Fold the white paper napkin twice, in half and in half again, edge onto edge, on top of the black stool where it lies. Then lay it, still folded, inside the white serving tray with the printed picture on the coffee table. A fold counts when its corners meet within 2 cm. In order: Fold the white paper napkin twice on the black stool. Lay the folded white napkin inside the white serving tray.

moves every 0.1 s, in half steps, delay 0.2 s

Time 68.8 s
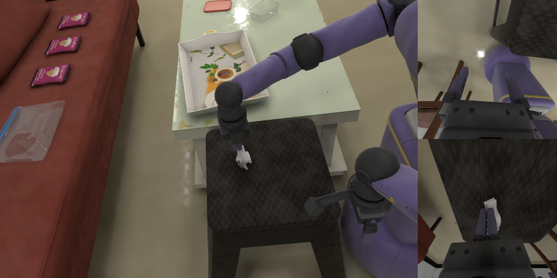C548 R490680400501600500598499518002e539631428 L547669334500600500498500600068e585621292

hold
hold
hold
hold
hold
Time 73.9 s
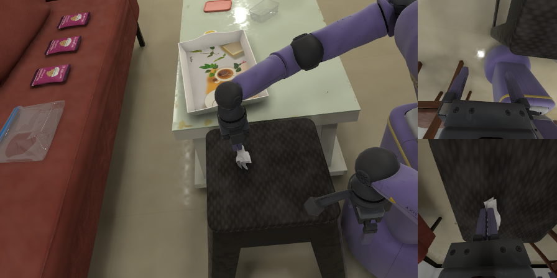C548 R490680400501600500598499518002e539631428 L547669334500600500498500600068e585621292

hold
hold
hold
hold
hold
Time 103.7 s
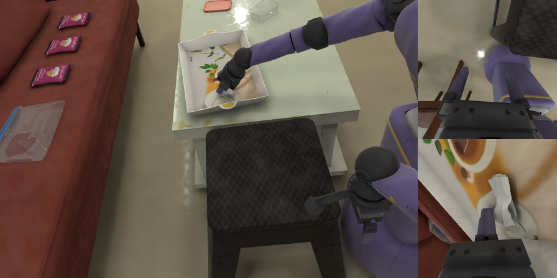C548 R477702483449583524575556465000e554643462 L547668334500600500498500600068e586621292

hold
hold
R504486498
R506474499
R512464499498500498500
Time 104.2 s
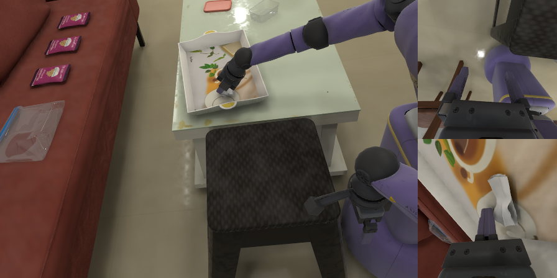C548 R477702483449583524575556465000e554643462 L547668334500600500498500600068e586621292

R520458500497500494500
R532460501495500491500
R540468502495500491500
R528480501
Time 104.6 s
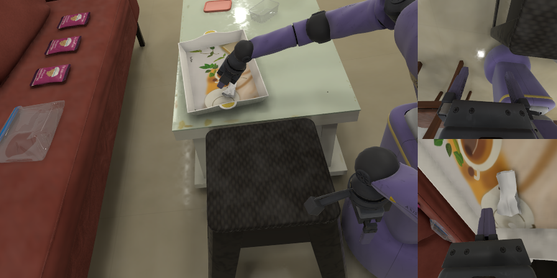C548 R479696483451584523576555465000e557641468 L547669334500600500498500600068e586621292

hold
hold
hold
hold
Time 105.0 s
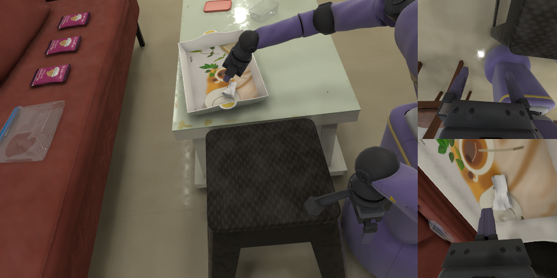C548 R485691483455587521578550463000e562640473 L547669334500600500498500600068e585621292

hold
hold
R502498500
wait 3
R502498498
hold
R495510493500494498500
R486526484498486498500
R487530485498488498500
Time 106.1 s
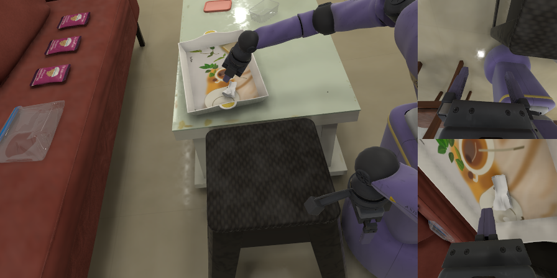C548 R484691483455587521579550464000e562640473 L548668334500600500498500600068e585621292

R495526491
R498524496
R500524498
R502518500
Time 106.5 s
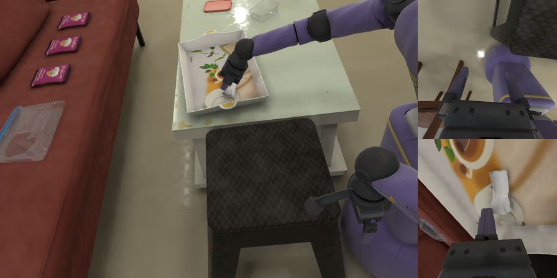C548 R481698481455588517582548469000e558641468 L547668334500600500498500600068e585621292

R504512500
R504506498
hold
hold
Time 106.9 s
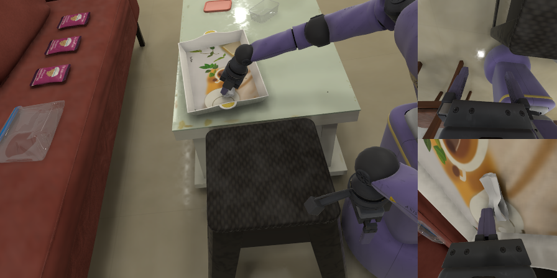C548 R481702481455587517582548469000e556643465 L547668334500600500498500600068e586621292

hold
R502484498
R502472500
R506460501
R512452501
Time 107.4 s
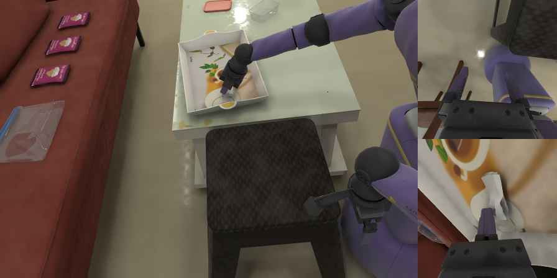C548 R481700481455587517582548469000e556642465 L547669334500600500498500600068e586621292

R528448503500500498500
R538450504498500498500
R528468503498500498500
hold
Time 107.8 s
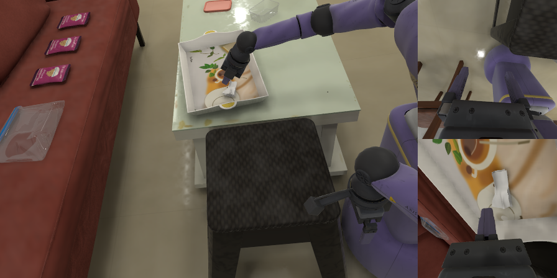C548 R485690482455588518582548469000e561640472 L547669334500600500498500600068e586621292

hold
hold
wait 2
R502498498500498500518
R505506494499490494500
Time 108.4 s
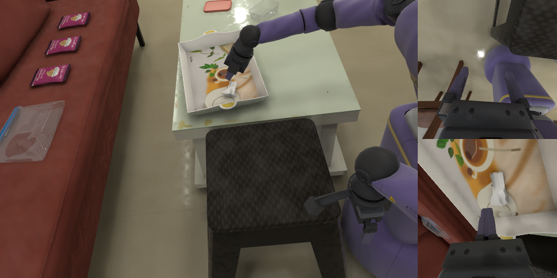C548 R487688482456588517582547468000e564638476 L547668334500600500498500600068e585621292

R509514493497480488500
R509520491495476485500
R509524489495476485500
R509526489497476486500
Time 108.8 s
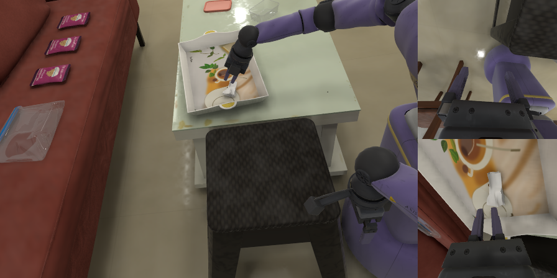C548 R487690481460591511588541477018e563638475 L547668334500600500498500600068e585621292

R505526492497478488500
R500526496499488492500
R496524500
R496522500500500500500
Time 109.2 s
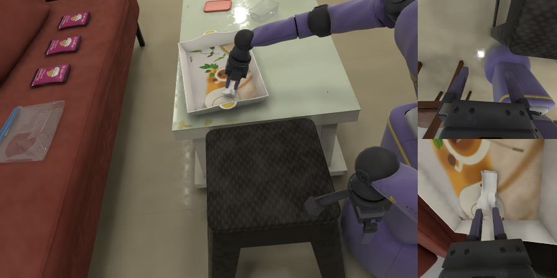C548 R488697479469595503595531491018e558639471 L547668334500600500498500600068e585621292

R498518500
R500508500
hold
hold
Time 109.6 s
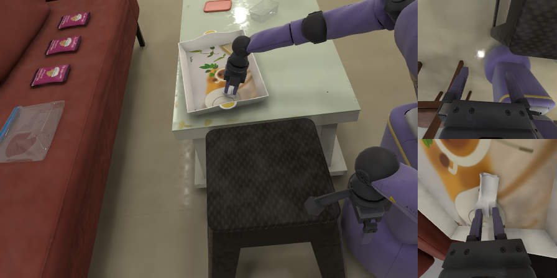C548 R487702479470595502595531492018e554640465 L547668334500600500498500600068e586621292

hold
hold
R506496497
hold
hold
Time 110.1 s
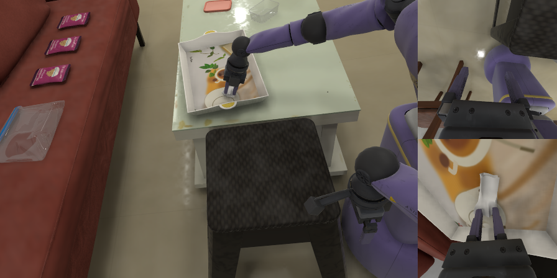C548 R486702479469595503595531492018e553640464 L547668334500600500498500600068e586621292

hold
R506496499500500500494
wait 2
R504496498500500500503
hold
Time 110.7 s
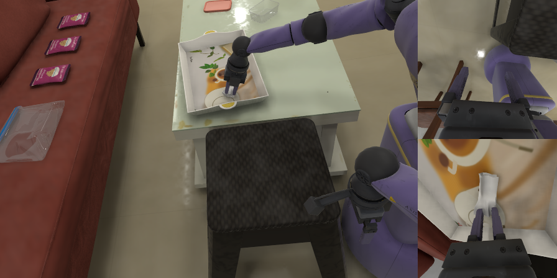C548 R487702479469595503595531492012e554640465 L547668334500600500498500600068e586621292

R504498496500500502497
R504498496500500502495
R504496498500500500495
R504496498
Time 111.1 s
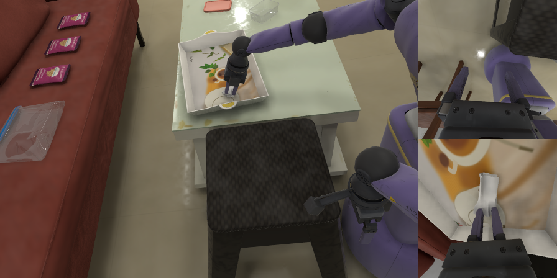C548 R487702479469595502595531492015e554640465 L547668334500600500498500600068e586621292

hold
hold
R504496498500500500495
R504496498500500500495
R506496499500500500495
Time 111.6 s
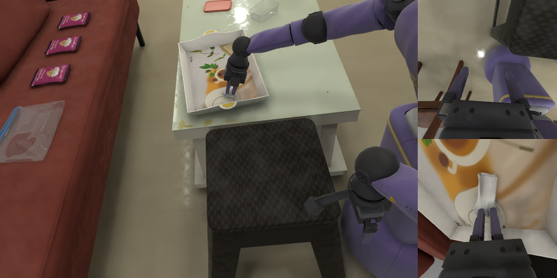C548 R487702479469595502595531492010e554640465 L547668334500600500498500600068e586621292

hold
hold
hold
hold
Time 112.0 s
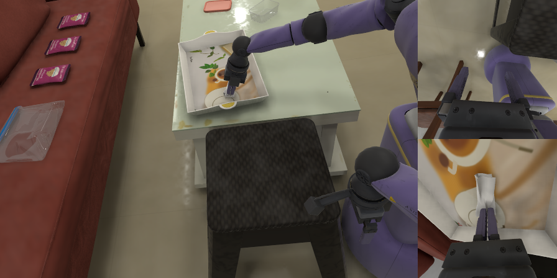C548 R487702479469595502595531492002e554640465 L547668334500600500498500600068e586621292

hold
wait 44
R504496496500500500514
R506492497
R508480497
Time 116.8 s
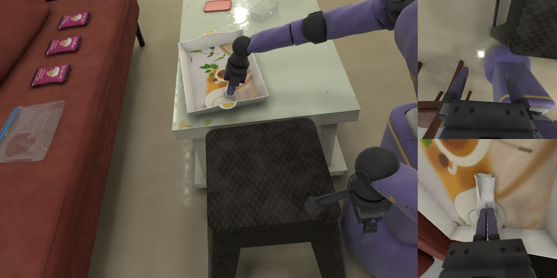C548 R487702479469595502595531492002e554640465 L547668334500600500498500600068e586621292

R512468497500500502531
R518442500
R524418500500500500500
R526408503e526464541
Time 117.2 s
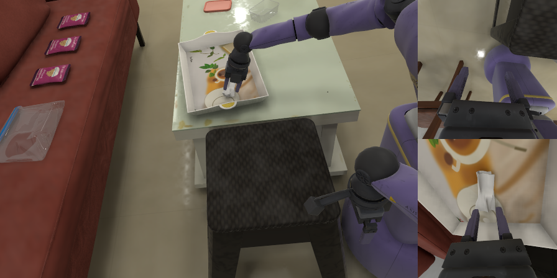C548 R488697479469595503595531492037e557640469 L547669334500600500498500600068e586621292

R526414505
R521432506
R514456503
R508478501
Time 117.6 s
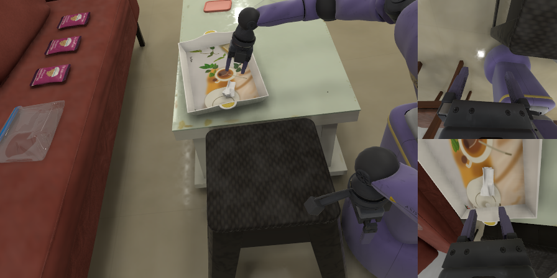C548 R493678480469595503595531492040e564633479 L548668334500600500498500600068e585621292

R504492500
hold
hold
hold
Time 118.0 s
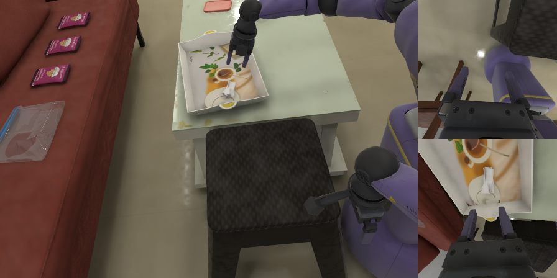C548 R495674481469595503595531492040e566630481 L547668334500600500498500600068e585621292

hold
R500498500
hold
hold
R502500498
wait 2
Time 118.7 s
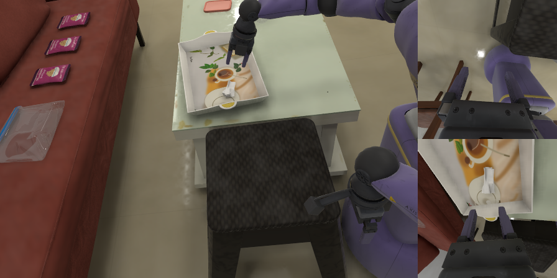C548 R494674481469595502595531492040e566630481 L547668334500600500498500600068e585621292

hold
hold
hold
hold
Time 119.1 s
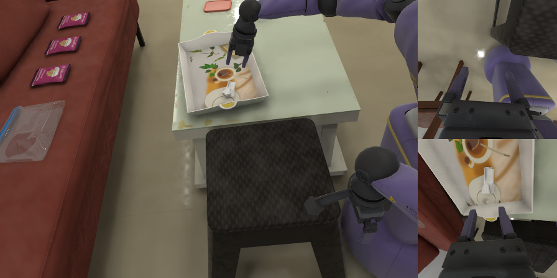C548 R494674481469595503595531492040e566630481 L547668334500600500498500600068e585621292

hold
hold
hold
hold
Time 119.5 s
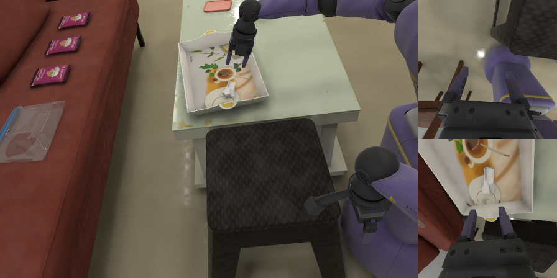C548 R494674481469595503595531492040e566630481 L547668334500600500498500600068e585621292

done
